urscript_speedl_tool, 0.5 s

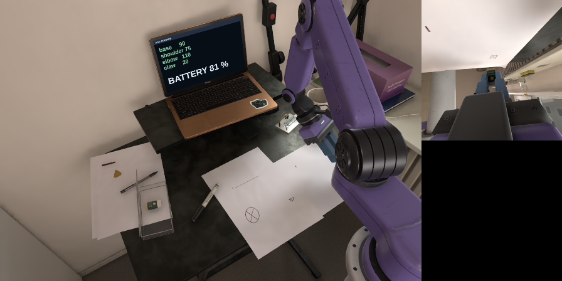R 293 675 548, 53 68 -50, 68 0 73, 18. Camera 737, -7 73 68, 100 9 0

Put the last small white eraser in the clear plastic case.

speedl(in_tool([-0.011, -0.013, -0.022, 0.00, 0.00, 0.00]), a=5)
rq_move(222)
